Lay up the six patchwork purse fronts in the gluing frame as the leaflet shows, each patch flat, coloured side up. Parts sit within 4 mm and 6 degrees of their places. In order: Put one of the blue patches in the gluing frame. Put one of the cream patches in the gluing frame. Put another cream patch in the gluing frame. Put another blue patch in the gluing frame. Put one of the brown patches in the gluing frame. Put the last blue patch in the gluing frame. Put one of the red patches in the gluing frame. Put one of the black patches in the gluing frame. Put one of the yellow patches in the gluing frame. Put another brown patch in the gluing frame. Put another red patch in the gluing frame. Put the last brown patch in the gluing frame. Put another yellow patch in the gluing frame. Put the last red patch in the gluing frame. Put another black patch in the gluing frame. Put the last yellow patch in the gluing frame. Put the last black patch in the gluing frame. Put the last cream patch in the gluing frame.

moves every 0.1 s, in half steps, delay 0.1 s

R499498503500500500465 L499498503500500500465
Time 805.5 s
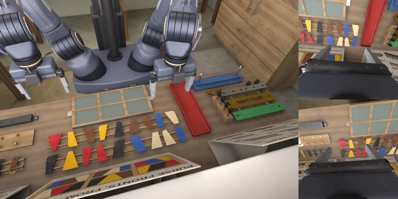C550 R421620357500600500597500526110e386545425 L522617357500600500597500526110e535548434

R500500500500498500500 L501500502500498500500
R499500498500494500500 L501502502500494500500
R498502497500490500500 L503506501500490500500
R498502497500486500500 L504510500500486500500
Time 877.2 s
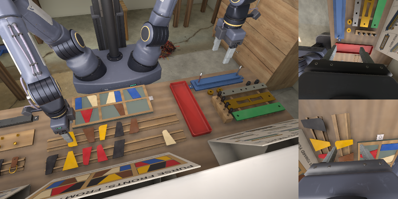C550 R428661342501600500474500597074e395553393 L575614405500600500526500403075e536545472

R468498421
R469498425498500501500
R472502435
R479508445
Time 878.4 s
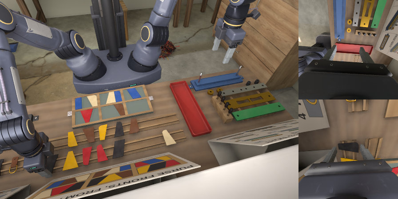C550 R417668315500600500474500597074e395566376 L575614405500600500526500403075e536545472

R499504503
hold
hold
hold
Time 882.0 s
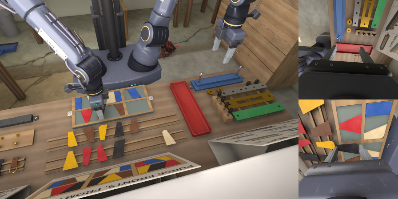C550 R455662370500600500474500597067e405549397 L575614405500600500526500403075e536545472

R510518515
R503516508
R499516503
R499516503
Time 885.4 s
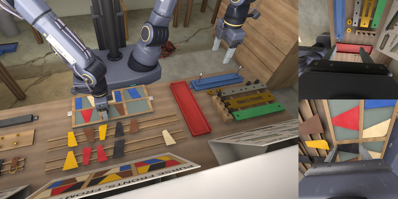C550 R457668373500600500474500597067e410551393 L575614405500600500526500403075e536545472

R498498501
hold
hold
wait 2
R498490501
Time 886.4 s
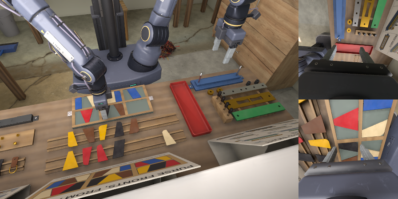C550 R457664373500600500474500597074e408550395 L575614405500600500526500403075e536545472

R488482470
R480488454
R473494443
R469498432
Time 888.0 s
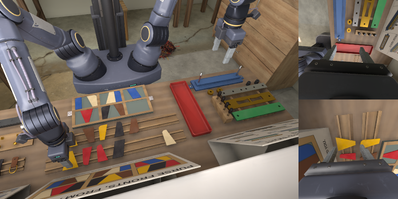C550 R434663321500600500474500597074e401562378 L575614405500600500526500403075e536545472

R497520495
R498518501
R499518503
R499514503
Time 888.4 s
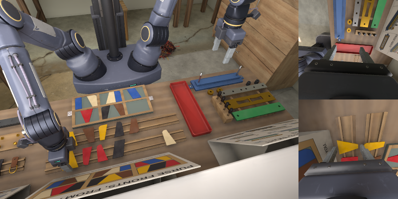C550 R434667319500600500474500597074e401565376 L575614405500600500526500403075e536545472

R498510501
hold
hold
R501500502
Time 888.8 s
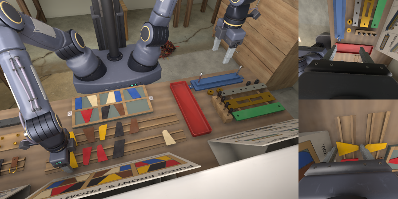C550 R434669319500600500474500597074e402566375 L575614405500600500526500403075e536545472

hold
hold
hold
R498498501500500500490
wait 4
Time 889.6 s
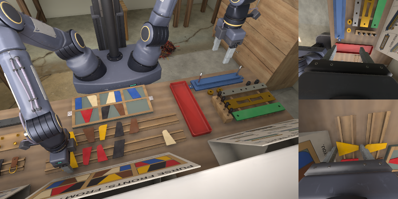C550 R434670319500600500474500597071e402566375 L575614405500600500526500403075e536545472

hold
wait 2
R499486503
R499476503
R499468503
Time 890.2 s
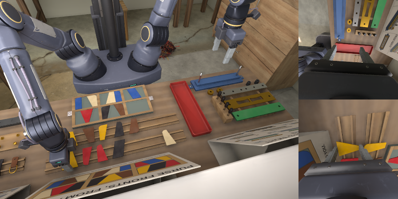C550 R434668319500600500474500597067e402565375 L575614405500600500526500403075e536545472

R500470504
R508472512
R513478525
R519486538
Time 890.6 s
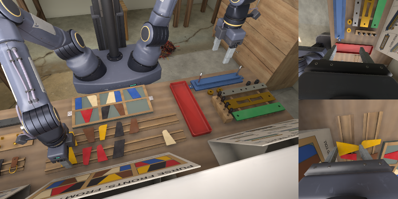C550 R435662321500600500474500597067e401563378 L575614405500600500526500403075e536545472

R523494547
R531496559
R537498569
R541496576
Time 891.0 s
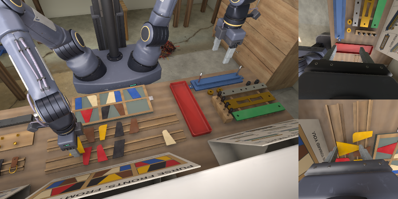C550 R441661331500600500474500597067e402559383 L575614405500600500526500403075e536545472

R542498580
R544498583
R546498582
R545498581
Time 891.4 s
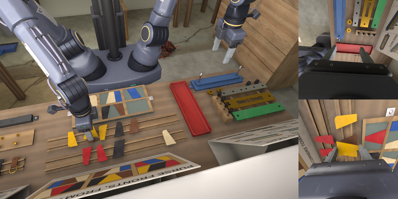C550 R450661348500600500474500597067e404554389 L575614405500600500526500403075e536545472

R545498581
R541498576
R538500571
R533504562
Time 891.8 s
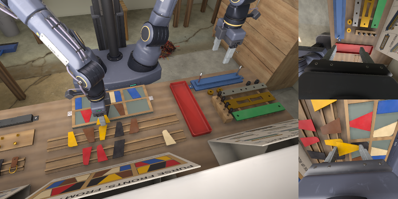C550 R459661363500600500474500597067e408551393 L575614405500600500526500403075e536545472

R528506551
R521510541
R515514531
R507518519
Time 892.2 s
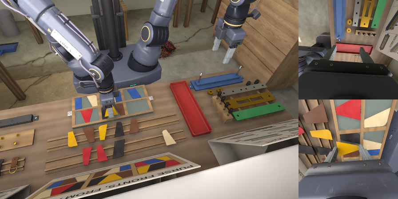C550 R465663373500600500474500597067e412550395 L575614405500600500526500403075e536545472

R504518510
R500518504
R498516501
R497512499
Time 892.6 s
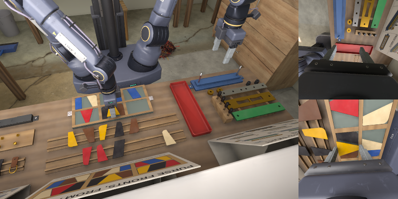C550 R465666375500600500474500597067e415551393 L575614405500600500526500403075e536545472

R498510501
hold
R500502500
hold
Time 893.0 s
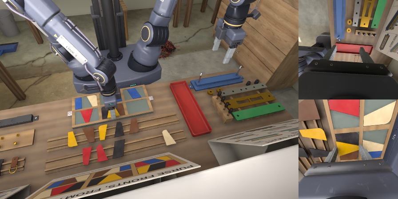C550 R465668375500600500474500597067e416551392 L575614405500600500526500403075e536545472

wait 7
R500500504
hold
R500498504
hold
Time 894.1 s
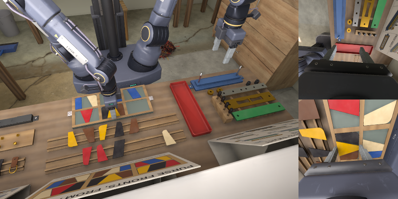C550 R466668375500600500474500597067e416551392 L575614405500600500526500403075e536545472

hold
hold
hold
hold
hold
hold
hold
R498500501
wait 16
R497498499
hold
hold
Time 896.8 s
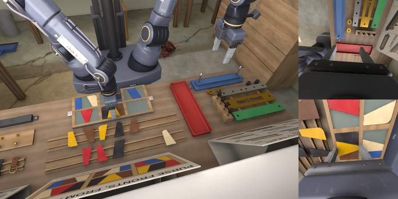C550 R466668375500600500474500597067e416551392 L575614405500600500526500403075e536545472

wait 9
R498498501499500498507
hold
hold
R498500501
hold
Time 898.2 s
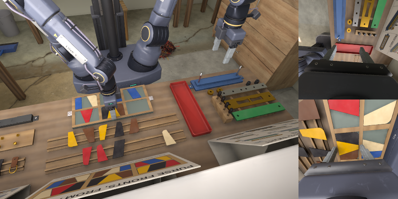C550 R466668375500600500474501597074e416551392 L575614405500600500526500403075e536545472

hold
hold
R498490501
R498482501
R496474498
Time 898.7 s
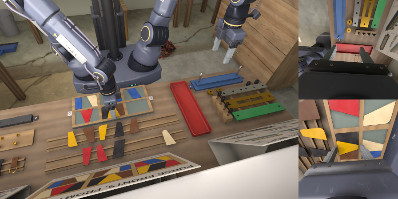C550 R465667375500600500474501597074e415551392 L575614405500600500526500403075e536545472

R491474494
R484478479
R476482466
R466488451
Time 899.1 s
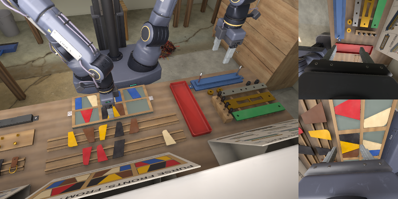C550 R463663372500600499474501597074e412550395 L575614405500600500526500403075e536545472

R458494439
R454498432
R454498428
R459502432
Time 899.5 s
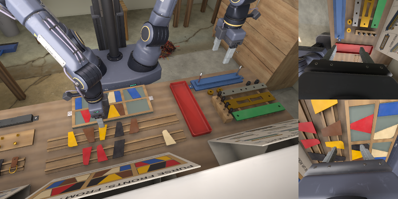C550 R455661359501600500474500597074e406551393 L575614405500600500526500403075e536545472

R462506434
R470512450
R477516465
R488518481
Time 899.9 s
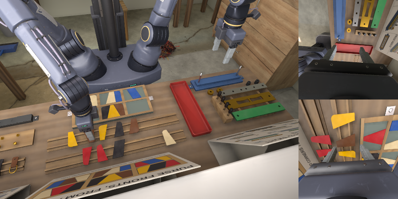C550 R448663347501600500474500597074e404554388 L575614405500600500526500403075e536545472

R496520493
R499518498
R501518502
R499512503
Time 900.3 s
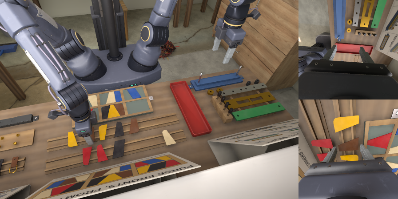C550 R447667345500600500474500597074e405556385 L575614405500600500526500403075e536545472

R498510501
hold
hold
hold
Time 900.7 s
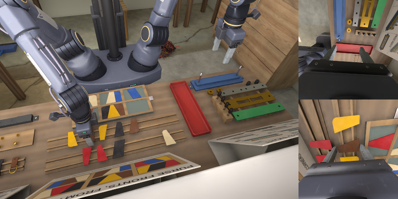C550 R447669345500600500474501597074e405557384 L575614405500600500526500403075e536545472

R499498503500500500490
hold
hold
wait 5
R498488501
